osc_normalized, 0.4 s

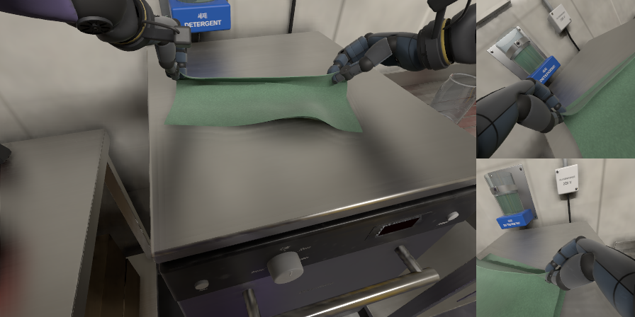R 564 -294 1156, 17 73 -66, 96 -26 -5, 0, tips 19 33 106, 26 44 107, 7 44 107. L 640 -27 1161, 25 -10 -96, -90 34 -27, 0, tips 16 -36 105, 26 -41 107, 7 -41 107. Head -15 44. Camera 215 -23 1352, 69 -19 -70, -26 -97 0

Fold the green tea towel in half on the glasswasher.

[0.007, -0.003, -0.032, 0.014, 0.020, -0.030, 1.00, 0.000, 0.000, 0.000, 0.000, 0.000, 0.000, 0.000, 0.000, 0.000, 0.006, -0.003, -0.030, 0.000, 0.000, 0.000, 1.00, 0.000, 0.000, 0.000, 0.000, 0.000, 0.000, 0.000, 0.000, 0.000, 0.000, 0.000]
